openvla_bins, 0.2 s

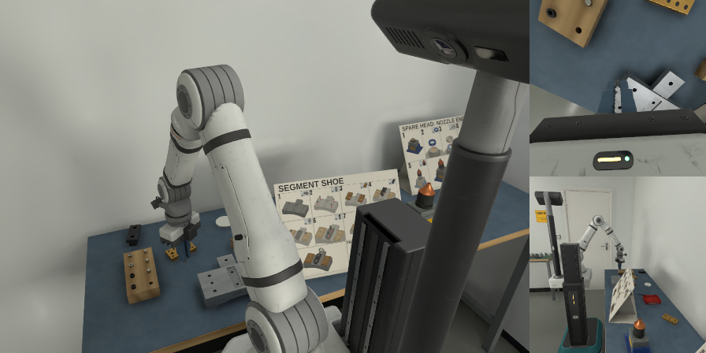R -227 223 1020, 0 88 48, 51 -42 76, 8. Base. Camera 806, 0 -88 -47

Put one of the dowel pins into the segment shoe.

131 128 128 128 153 141 1 128 128 128
